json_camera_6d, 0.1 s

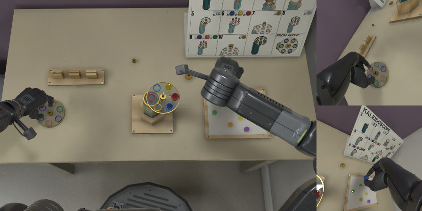R 174 -72 966, 2 34 94, 41 -86 30, 5, tips 15 33 124, 15 61 126, 7 45 63, -10 43 56, -22 42 51. L -375 15 1085, -2 30 95, -55 79 -26, 17, tips 14 -24 124, 15 -70 125, 7 -43 74, -10 -41 66, -22 -39 59. Base. Camera 1091, 1 -31 -95
{"right": {"position": [0.174, -0.072, 0.966], "rotation": [-0.914, -0.375, 0.157, 0.406, -0.863, 0.300], "gripper": 0.005, "thumb": [0.015, 0.033, 0.124], "index": [0.015, 0.061, 0.126], "middle": [0.007, 0.045, 0.063], "ring": [-0.010, 0.043, 0.056], "little": [-0.022, 0.042, 0.051]}, "left": {"position": [-0.375, 0.015, 1.085], "rotation": [0.832, 0.533, -0.154, -0.555, 0.790, -0.261], "gripper": 0.017, "thumb": [0.014, -0.024, 0.124], "index": [0.015, -0.070, 0.125], "middle": [0.007, -0.043, 0.074], "ring": [-0.010, -0.041, 0.066], "little": [-0.022, -0.039, 0.059]}, "base": [0.000, 0.000, 0.000]}

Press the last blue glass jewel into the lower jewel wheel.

{"right": {"position": [0.147, -0.076, 0.941], "rotation": [-0.930, -0.335, 0.149, 0.366, -0.877, 0.312], "gripper": 0.000, "thumb": [0.016, 0.039, 0.123], "index": [0.017, 0.055, 0.124], "middle": [0.007, 0.044, 0.065], "ring": [-0.010, 0.043, 0.057], "little": [-0.021, 0.041, 0.051]}, "left": {"position": [-0.374, 0.015, 1.085], "rotation": [0.832, 0.533, -0.154, -0.555, 0.790, -0.260], "gripper": 0.017, "thumb": [0.015, -0.024, 0.124], "index": [0.015, -0.070, 0.125], "middle": [0.007, -0.043, 0.074], "ring": [-0.010, -0.040, 0.066], "little": [-0.021, -0.039, 0.059]}, "base": [0.000, 0.000, 0.000]}
